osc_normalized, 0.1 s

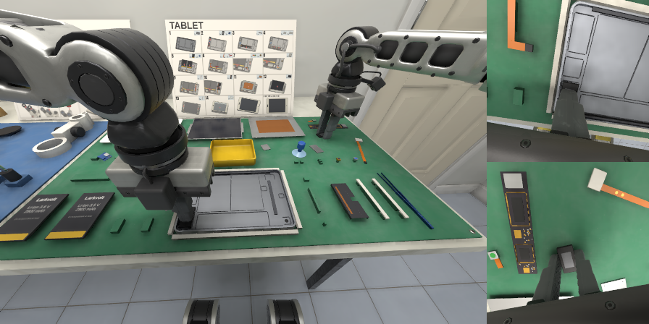R 539 -238 13, 1 -1 -100, -97 -25 0, 20. L 272 97 17, 0 0 -100, 0 -100 0, 0. Base. Head 0 41. Camera 123 0 261, 75 0 -66, 0 -100 0

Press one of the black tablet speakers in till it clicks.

[0.000, 0.000, 0.000, 0.000, 0.000, 0.000, 0.68, 0.000, 0.000, 0.022, 0.000, 0.000, 0.000, 1.00, 0.000, 0.000, 0.000, 0.000, 0.000]
